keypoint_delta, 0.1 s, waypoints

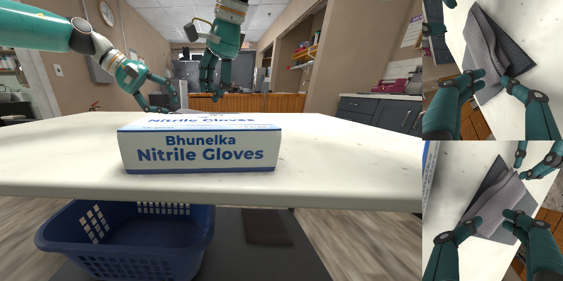R 0 4 394, -22 88 42, -42 -48 77, 34, tips 0 -26 145, 12 25 147, -12 25 147. L -132 46 449, 68 67 30, -61 74 -28, 25, tips 0 22 145, 12 -20 146, -12 -21 146. Head 3 20. Camera 963, 0 34 94, 100 0 0

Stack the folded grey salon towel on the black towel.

R499499500502502496499499503i500500500m500500500 L482496500497503499503497501t500500500i500500500m500500500 E497499
